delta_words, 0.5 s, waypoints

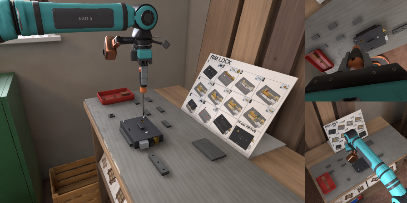R -35 265 796, 0 100 0, 20 0 -98, 33. Camera 478, 0 41 91, 100 0 0

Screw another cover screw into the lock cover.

R left 2 down 6 near 2 cw 2 close 10
